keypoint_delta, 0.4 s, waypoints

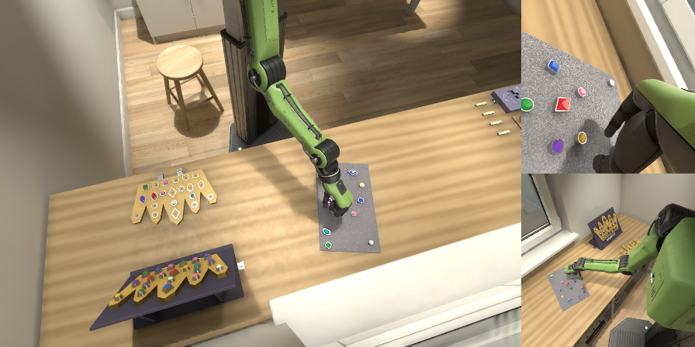R 237 831 251, -18 95 -27, 77 -3 -64, 15, tips 15 26 124, 15 68 125, 6 44 74, -10 40 66. Base. Camera 882, 0 91 42, 100 0 0

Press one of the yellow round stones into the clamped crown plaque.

R518502506498500503499502505t500500500i500500500m500500500r500500500 B500500500
